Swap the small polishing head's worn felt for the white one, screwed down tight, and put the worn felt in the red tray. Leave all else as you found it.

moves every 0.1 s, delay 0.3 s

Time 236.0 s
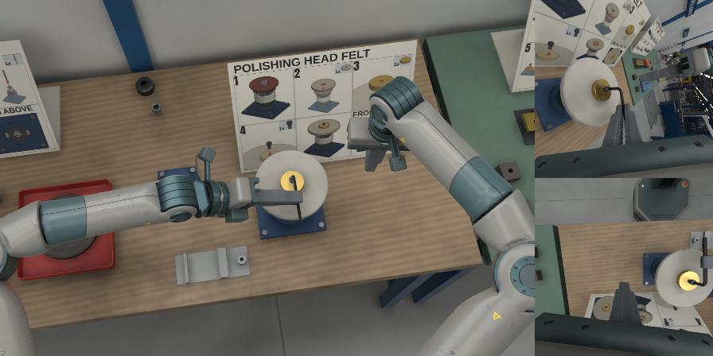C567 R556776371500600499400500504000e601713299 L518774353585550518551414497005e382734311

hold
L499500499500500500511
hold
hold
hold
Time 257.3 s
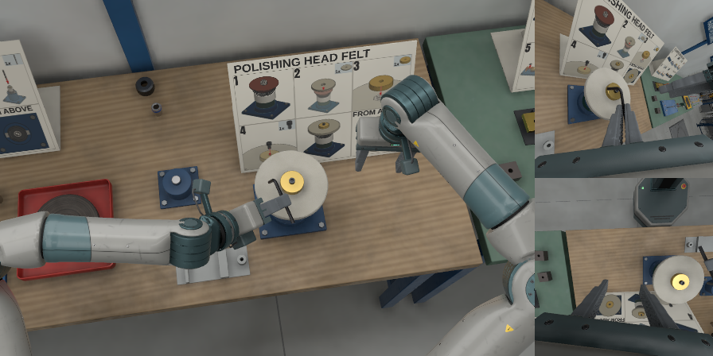C567 R559765366500600502400500504070e605710294 L508771350561563548571430502005e384717306

R516492472 L452520477512531536500
R515493474 L456528478512532536500
R513493477 L459535479512532536500e512489498
R511495481 L464544480511531536500e521490503
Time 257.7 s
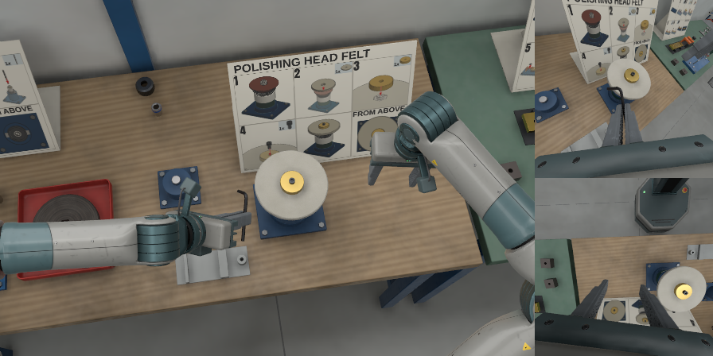C567 R565763357500600502400500504070e612713286 L489774341547579538587465465005e375706297

R509495484 L468550481512531536500
R507497487 L473554482512530535500
R505497490 L478556483511529533500
L483554485510526530500e551505518
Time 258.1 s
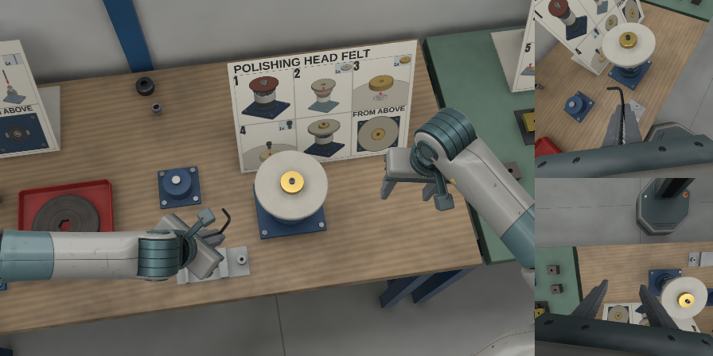C567 R570761349500600502400500504070e617715280 L475785334525590537573508432005e377702295

Re498496500 L487549488509523527500e552507518
L491539491507517519500e543510515
L494530494504511512500
L496524496502505506500
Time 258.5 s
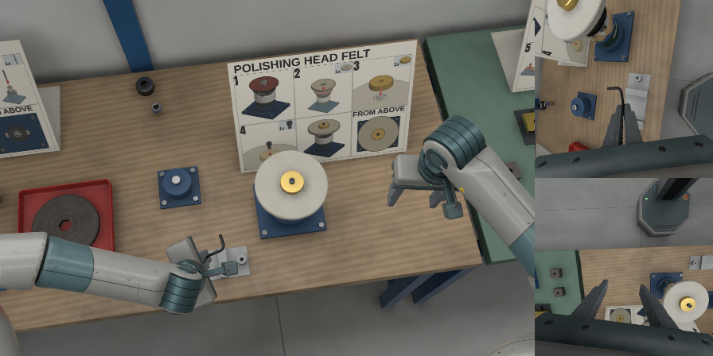C567 R572761346500600502400500504070e620717278 L467805329503590544535541416005e391703300

L498521498
L499514498
hold
hold
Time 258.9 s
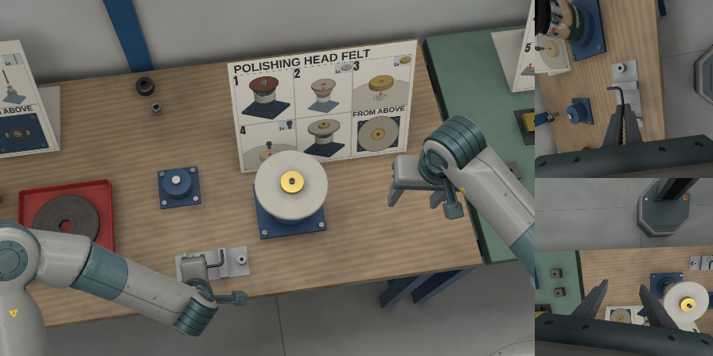C567 R572761346500600501400500504070e619715278 L465817327494586550513550415005e403706305

R499498498
hold
hold
hold
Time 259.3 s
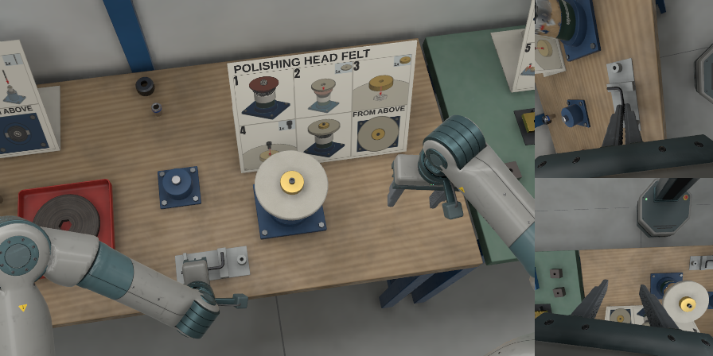C567 R572761346500600501400500504070e619715278 L465821327493586550512551415005e405709307

hold
L500499500
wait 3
L499502499
L499505499
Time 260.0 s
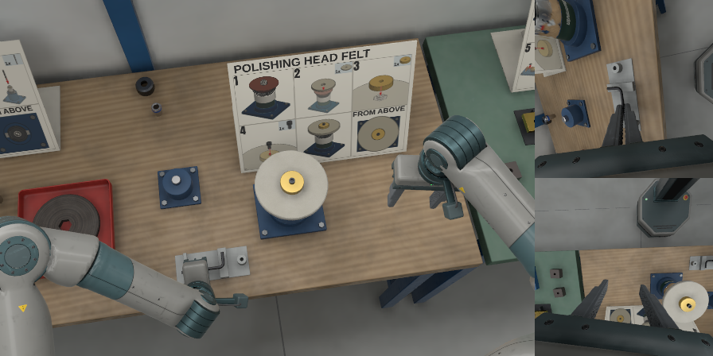C567 R572761346500600501400500504070e619715278 L465821327493586550512551415005e405709307

L499507499
L499507499
hold
L499502499
hold
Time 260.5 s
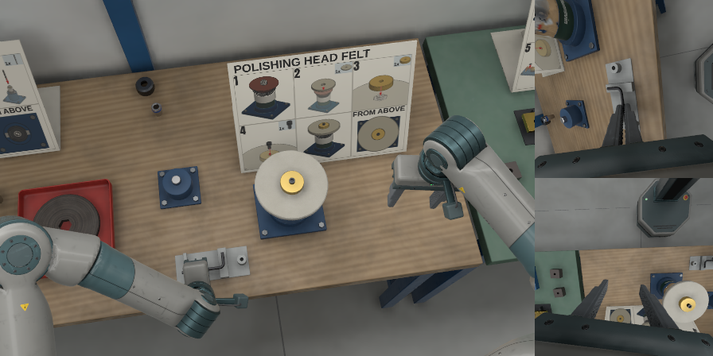C567 R572761346500600501400500504070e619715278 L465822327493586550512551415005e405711308

hold
L499500499499500500510
L499500499499500500508
L499500499
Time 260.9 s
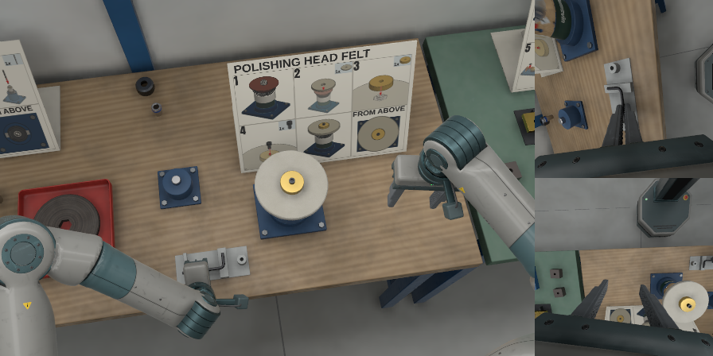C567 R572761346500600501400500504070e619715278 L465823327493586550512551415005e405712308

hold
L500494496
L500485491e501487493
L501472489e498476487
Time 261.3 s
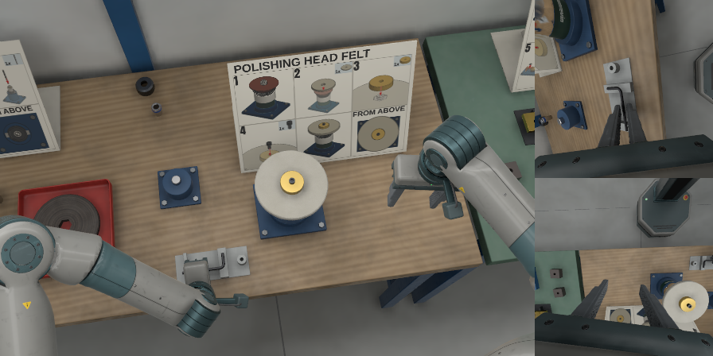C567 R572761346500600501400500504070e619715278 L465824327493587550512550414013e405712308

L500460491e493468481
L499449497e486463476
L498440504e480461471
L498437509500500500540e477463470
